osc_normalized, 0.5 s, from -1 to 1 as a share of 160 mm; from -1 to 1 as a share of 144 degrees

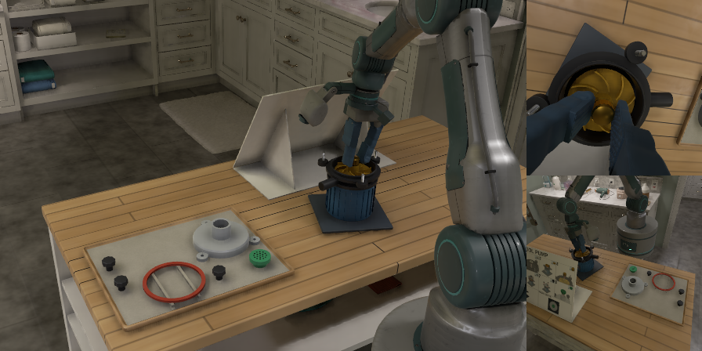R 568 -94 151, -1 14 -99, 0 99 14, 24. Camera -511 624 805, 80 -37 -48, -41 -91 2

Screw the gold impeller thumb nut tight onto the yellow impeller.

[0.070, -0.053, -0.001, -0.001, 0.001, -0.437, 0.73]
